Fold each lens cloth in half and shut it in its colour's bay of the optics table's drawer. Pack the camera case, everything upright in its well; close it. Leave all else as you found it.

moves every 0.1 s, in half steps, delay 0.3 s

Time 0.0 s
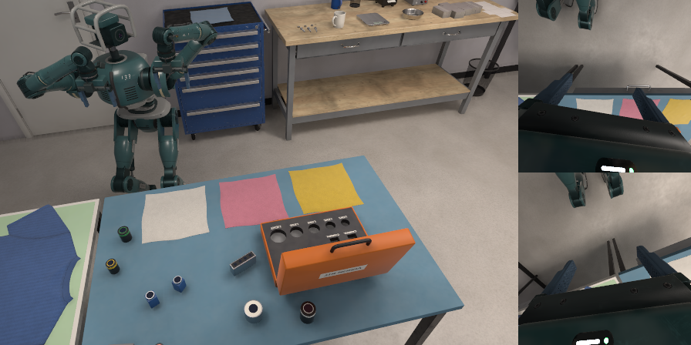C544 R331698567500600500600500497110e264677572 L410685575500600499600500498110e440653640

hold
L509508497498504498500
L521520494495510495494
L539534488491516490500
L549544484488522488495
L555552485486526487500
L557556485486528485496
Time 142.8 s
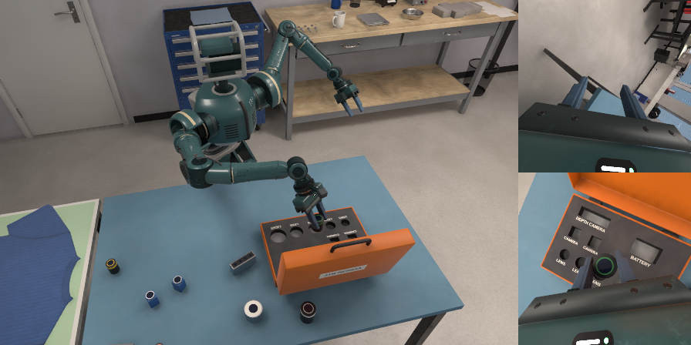C544 R549731430538587468435501424038e453688448 L615737597550571450550429450060e532663662

hold
hold
hold
hold
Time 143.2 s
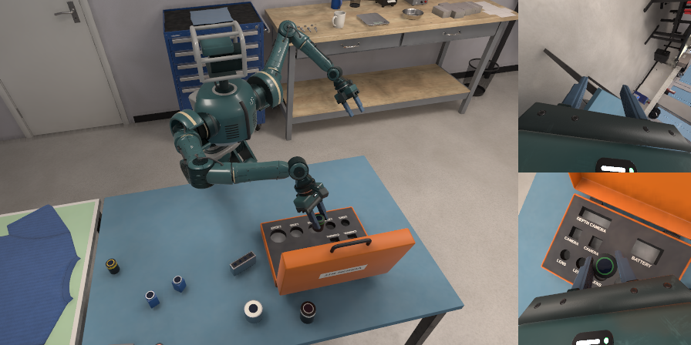C544 R550732430538587468435500424038e453688448 L616738597549571450550429450060e533663662

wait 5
R499504508500498500500
R499508516500496500500
R498512524500494500500
R499514528500492500500
R499518530500492500500
R499520530500494500500
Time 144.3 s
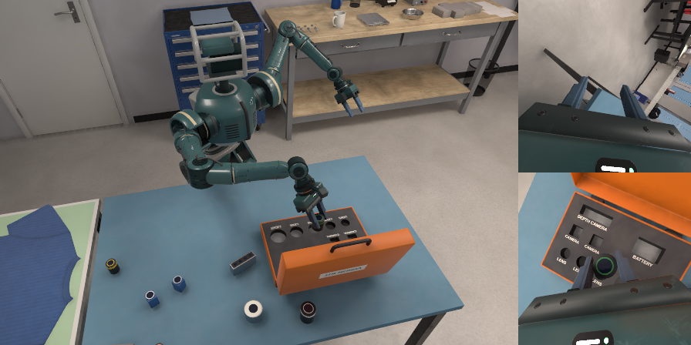C544 R549733432539587469437500423038e453689448 L616738597549571450550429450060e532663662

R498522524500496500500
R497526516500496500500
R499530508
R499530506
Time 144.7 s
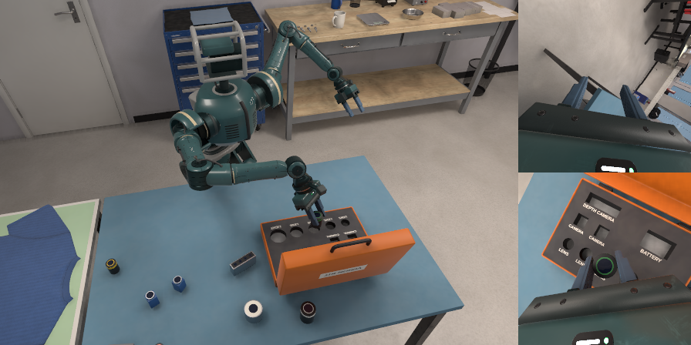C544 R549737438540587471441500419038e452690448 L616738597549571450550429450060e533663662

R500522502
R500514500
R498506498
hold
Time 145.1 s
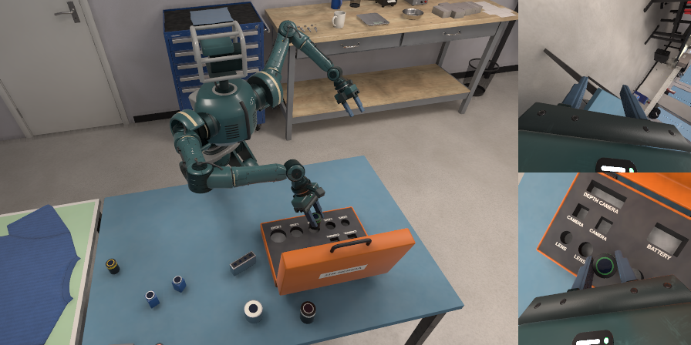C544 R549743440541587471442500419038e452693447 L616738597549571450550429450060e533663662

hold
hold
hold
R498500500500500502500
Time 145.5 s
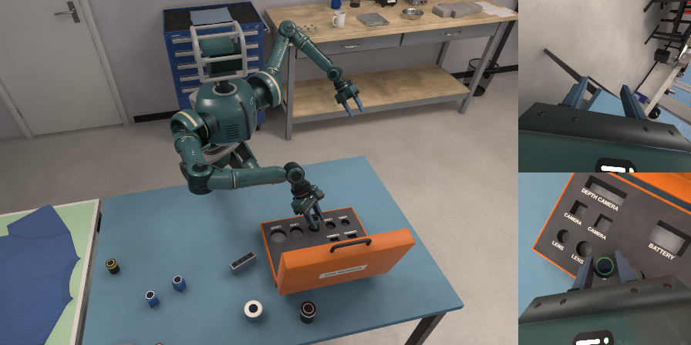C544 R549744440541587471442500419038e452693447 L616738597549571450550429450060e533663662

R498504500
R500508498
R500512498
R500512500
R500512500
R500512500
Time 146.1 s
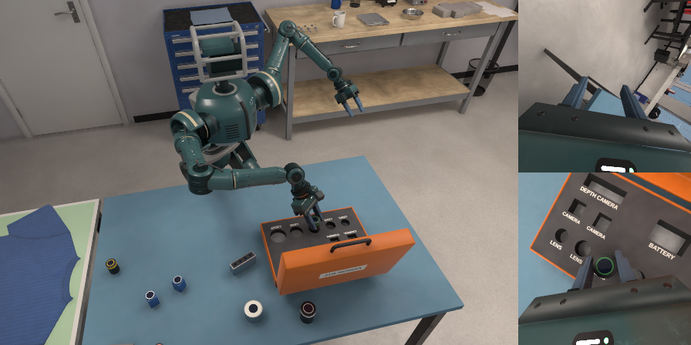C544 R549746439540587471442500419038e452694447 L616738597549571450550429450060e532663662

R500510500
R500510500
R498510500
R498510500
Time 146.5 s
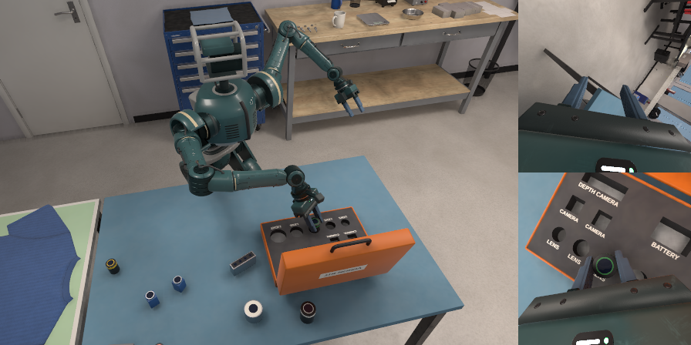C544 R549749440540587471442500419038e452695447 L616738597549571450550429450060e533663662

R498506500
hold
hold
R498502500500500500514
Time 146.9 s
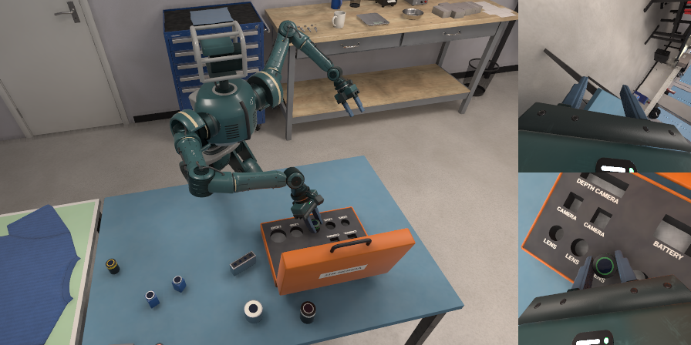C544 R549750440540587471442500419038e452696447 L616738597549571450550429450060e532663662

R498502500500500500510
hold
hold
R502498502
hold
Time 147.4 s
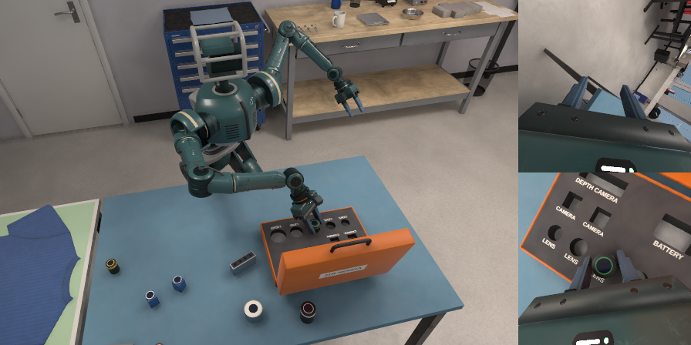C544 R548751439540587471442500419048e452696447 L616738597549571450550429450060e533663662

hold
hold
R502474500
R502448498500500500505
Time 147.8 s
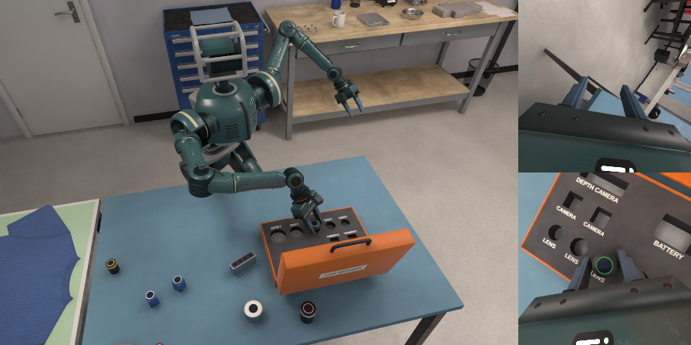C544 R548750440540587471442500419048e452696447 L616738597549571450550429450060e533663662

R502434498
R500442500500500500497
R502462500
hold
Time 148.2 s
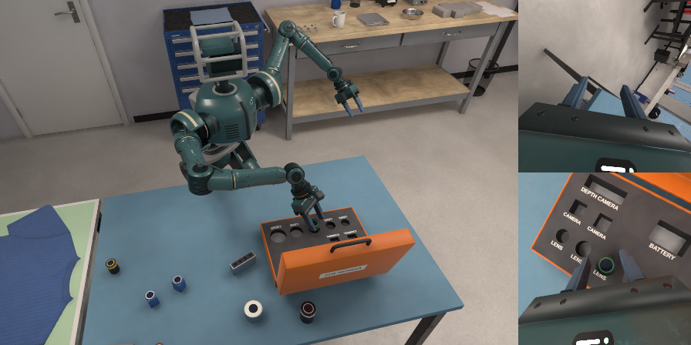C544 R549742440540587471442500419053e452693447 L616738597549571450550429450060e533663662

hold
hold
hold
hold
R477498494500506502500
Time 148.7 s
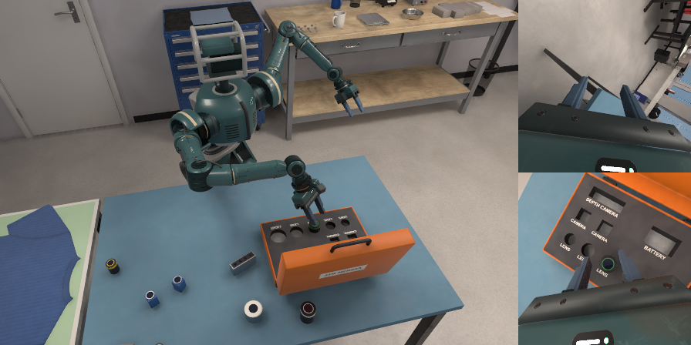C544 R549737440540587471442500419050e452691447 L616738597549571450550429450060e533663662

R451496488502514502500e461488491
R426494481502520500500e440486486
R410496479500524500500
R400498477500526500500
R397498476502526500500
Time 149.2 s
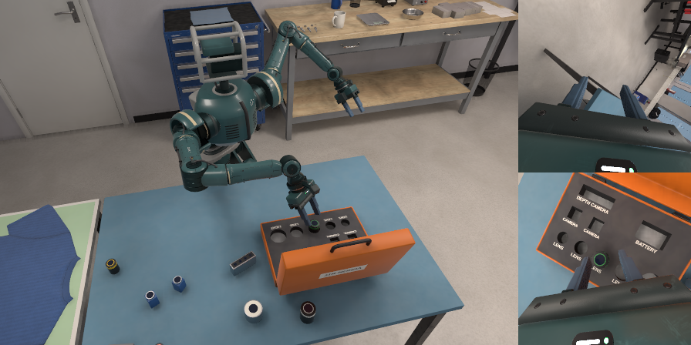C544 R540736437537587468435500424050e445689446 L616738597549571450550429450060e533663662

R399498477502528502500
R402498477502528502500
R402500479502526502500
R402498481502526500504
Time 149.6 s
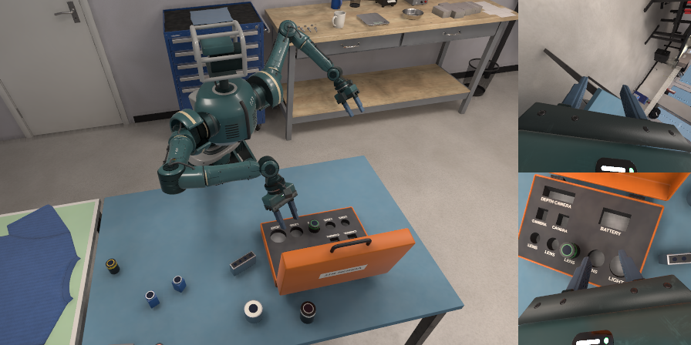C544 R518736432531587462421501438050e427689444 L616738597549571450550429450060e533663662

R402496479500528500500e423504513
R403494475500528502500
R403492475502526502500
R404490478502526502500
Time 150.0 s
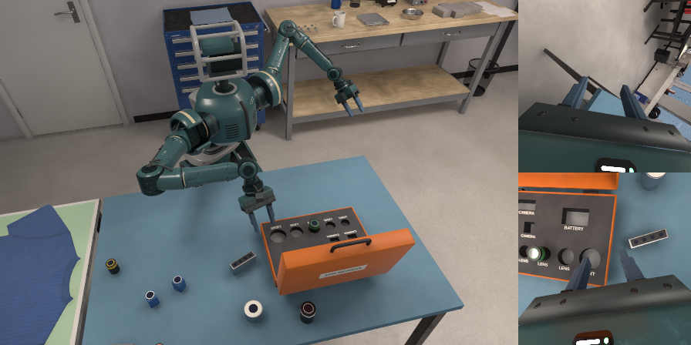C544 R497735428523587457411501455054e410691445 L616738597549571450550429450060e533663662

R406490478502528500500
R404492478502528500500
R404494478502526502503
R404496478500526502500
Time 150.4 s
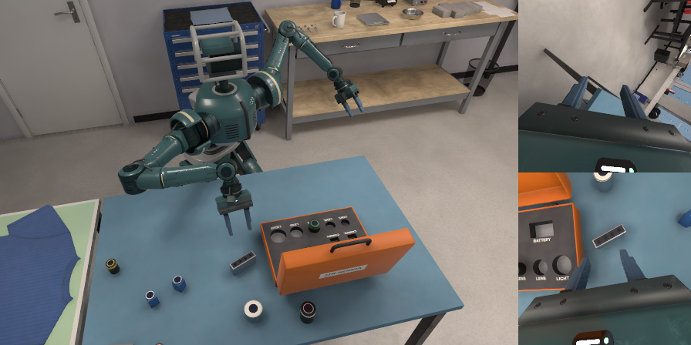C544 R477733423513588454404501473054e395695450 L616738597549571449550429450060e533663662

R402498481500526502500
R399500485500526500495
R401502487500524500500
R404504490500524502500
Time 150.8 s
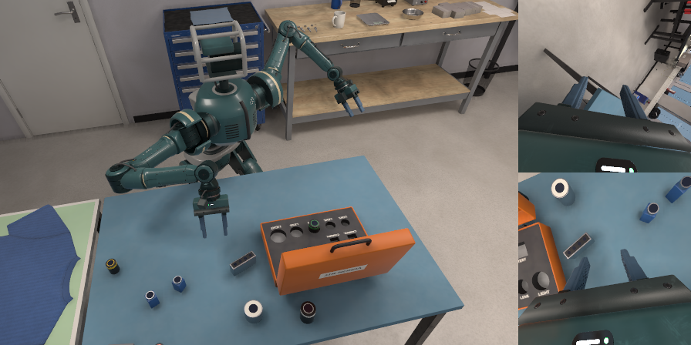C544 R458732419505588453400501490057e384699455 L616738597549571450550429450060e533663662

R405504488500526502500e458534544
R405504484500526500500e464536543
R404502479500524500500
R402502479500524502500
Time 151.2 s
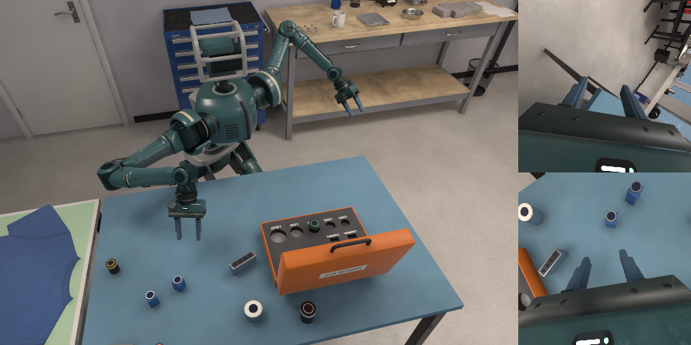C544 R435733416495588453401500511052e370707467 L616738597549571450550429450060e532664662

R400504481500526502500
R399504483500526500500
R399504487500524500500e479524539
R400502489500524500500e484524534
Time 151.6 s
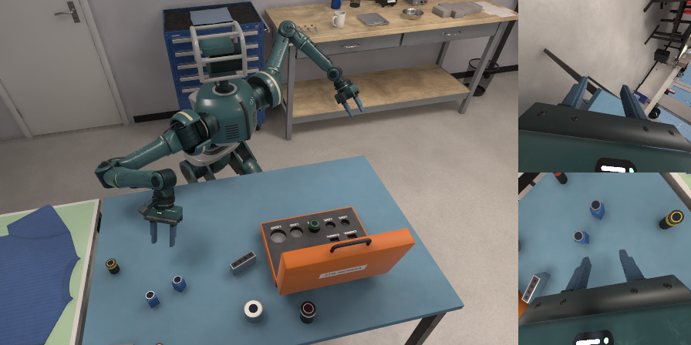C544 R414733412487588455404500529052e363713477 L616738597549571450550429450060e532663662

R401500487500526500500e484508532
R401500485500526502500e485494530
R401502485500524502500
R405506486500524500500
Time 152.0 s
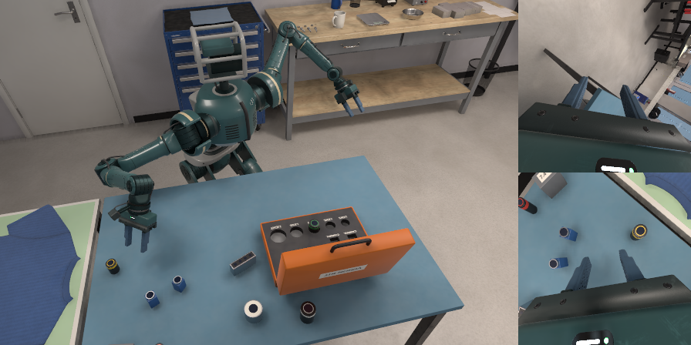C544 R392734410479589458411501546052e359717485 L616738597550571450550429450060e532664662

R425524489500518500500
R450542494500512502500
R476544498500506502500
R492534499e498510510
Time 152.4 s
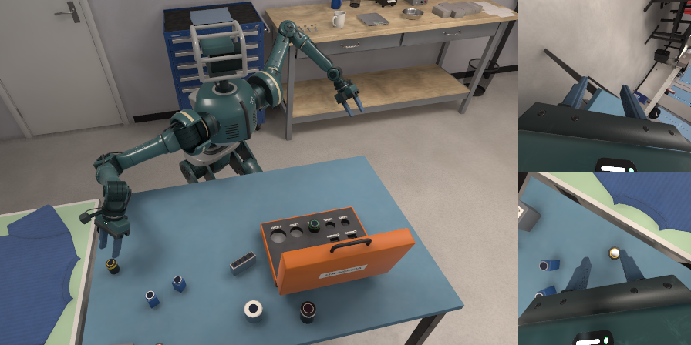C544 R373736407473589463420501560052e357717490 L616738597549571450550429450060e533663662

R502518500
R502506500
hold
hold
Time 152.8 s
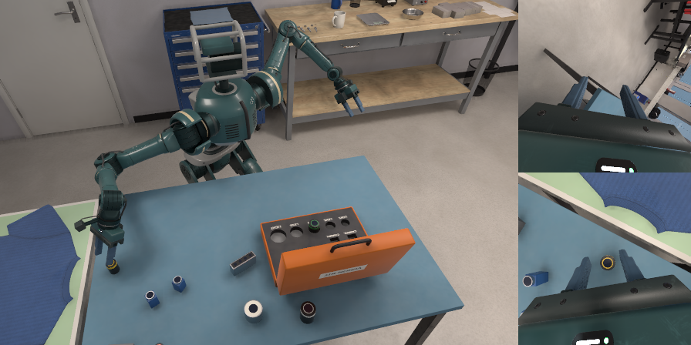C544 R369743406471588463422500562052e356718492 L616738597549571450550429450060e533663662

R502510500
R502522500500500500503
R502532502
R502538502500500500495
R502540502
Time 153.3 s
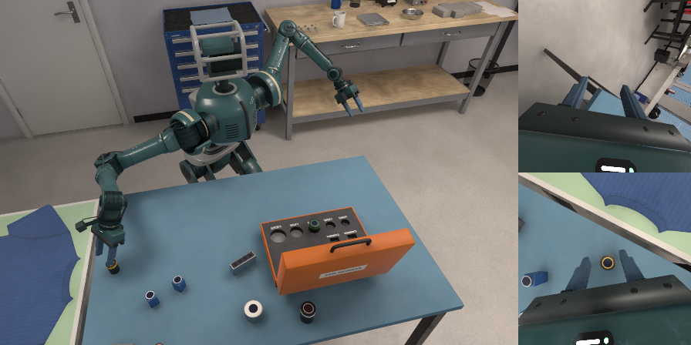C544 R370745407471588463422500562052e356718493 L616738597549571450550429450060e533663662

R500540502e499510508
R500530502
R502518502
hold
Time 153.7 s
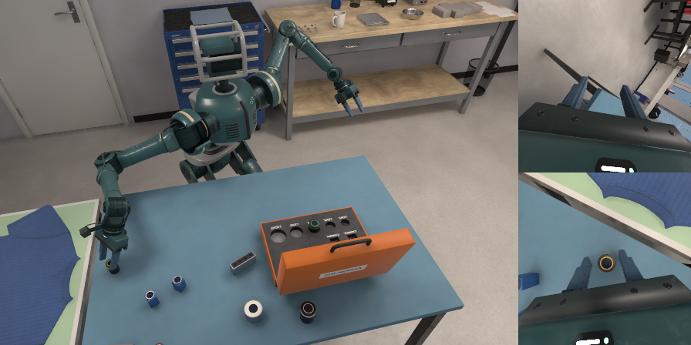C544 R370753407471588463422500562050e355719495 L616738597549571450550429450060e533663662

hold
hold
R500500500500500500493
hold
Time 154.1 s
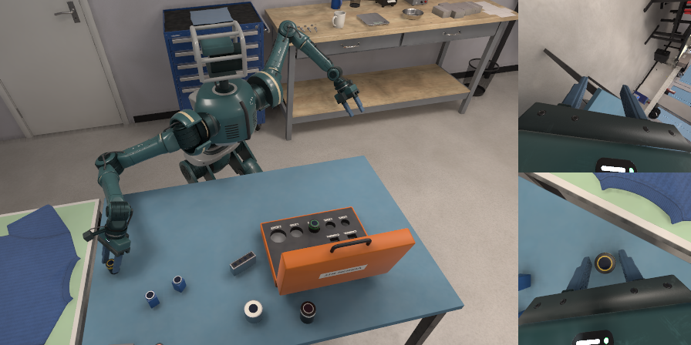C544 R370756407471588463422500562050e355720495 L616738597549571450550429450060e533663662

hold
R500500500500500500493
hold
R500500500500500500493
hold
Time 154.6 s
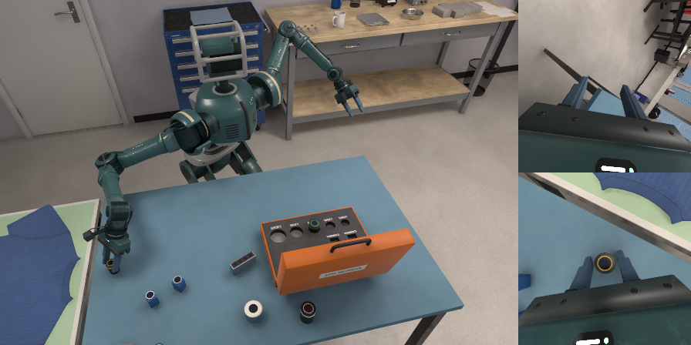C544 R370756407471588463422500562039e355720495 L616738597549571450550429450060e533663662

hold
hold
R500500500500500500493
R500500500500500500504
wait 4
R498482502
R498460502
R504436501
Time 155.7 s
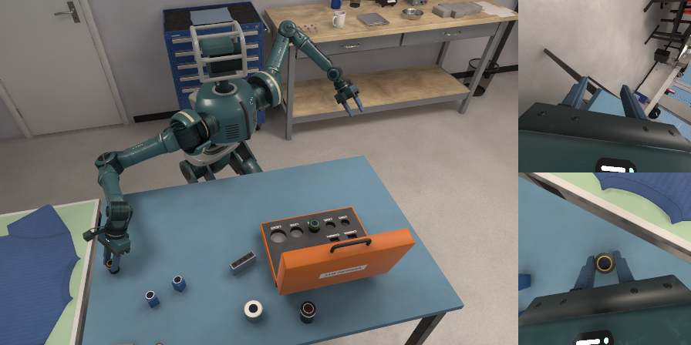C544 R370756407471588463422500562033e355720495 L616738597549571450550429450060e533663662

R512422500e506492479
R528430503500494500500e508496477
R545450508500486500500
R567470511500482500500
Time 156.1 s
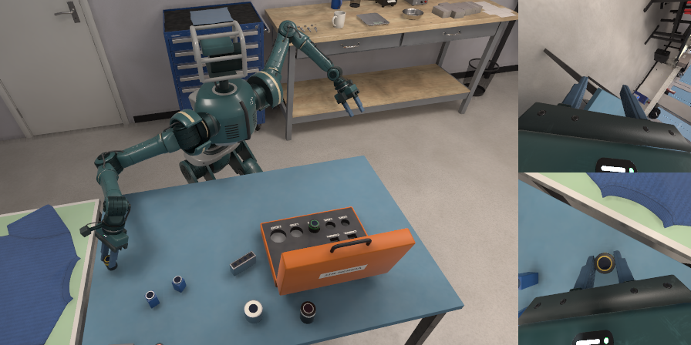C544 R370747408471588463422500562033e356718493 L616738597549571450550429450060e532663662

R585482513500478500500
R595488514500476500500
R595488514500476500500e514494468
R595488516500476500500e516494466
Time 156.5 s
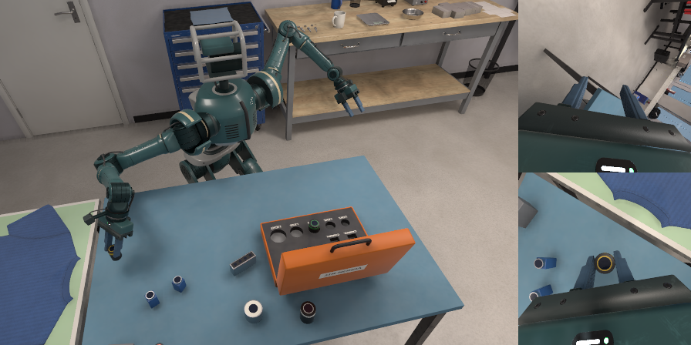C544 R382737409475588460416500554033e357716489 L616738597550571450550429450060e533663662

R593488516500476500500e518488465
R590492518500476498500e518484467
R590492518500476498500e521484463
R593492514500476500500e526480456
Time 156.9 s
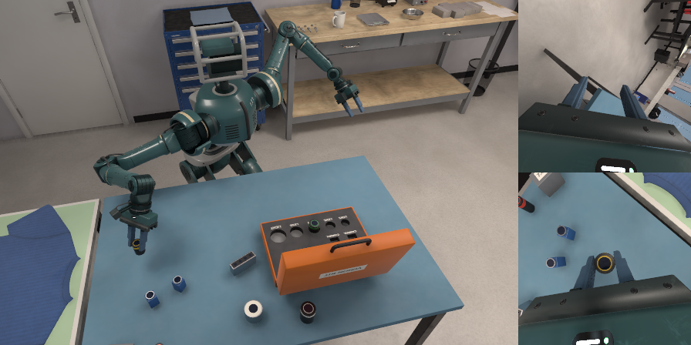C544 R402734412482588456407500538033e360714482 L616738597550571450550429450060e533663662

R595492512500476500500
R595490514502476500500
R594490520500476500500
R596492519500476498500
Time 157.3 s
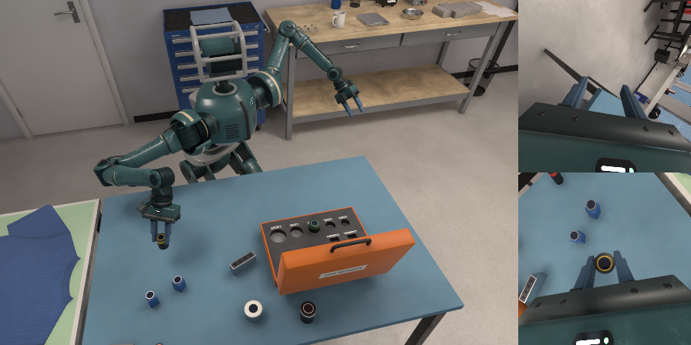C544 R422733416490588454402500521033e366710473 L616738597549571450550429450060e532664662

R597494517500476498500
R593494516500476500500
R593494516500476500500
R595494516500476500500e558468459
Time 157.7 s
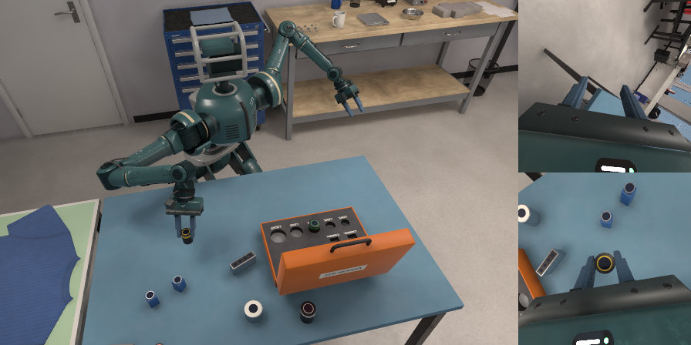C544 R442731419499588453400500503033e375704462 L616738597550571450550429450060e532663662

R597496517500476500500e563466462
R594498518500476498500
R586496519500478498500
R553498513500486500500
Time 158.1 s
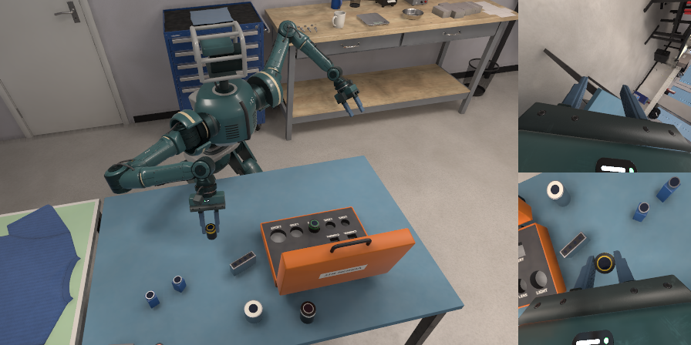C544 R463730423506588453401500486033e388697453 L616738597550571450550429450060e533663662

R519500505
hold
hold
hold
